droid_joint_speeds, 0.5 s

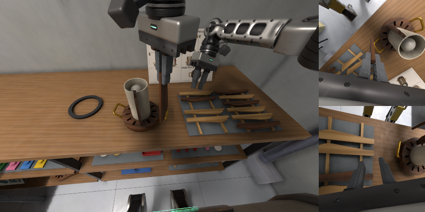R joints 102 32 -112 62 -47 100 9, 474 -201 143, -47 26 -85, -21 90 39, 31. L joints 133 7 -104 93 -47 82 21, 348 -38 277, 0 -1 -100, 83 56 0, 7. Torso joints 416. Base. Head -5 48. Camera 118 -7 428, 67 -6 -74, -9 -100 0

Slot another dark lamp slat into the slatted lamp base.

[0.01, -0.07, 0.04, 0.09, -0.28, -0.10, -0.52, 0.72, -0.05, 0.17, 0.10, 0.21, -0.09, 0.04, -0.60, 1.00, 0.001, 0.000, 0.000, 0.000, 0.00, 0.00]
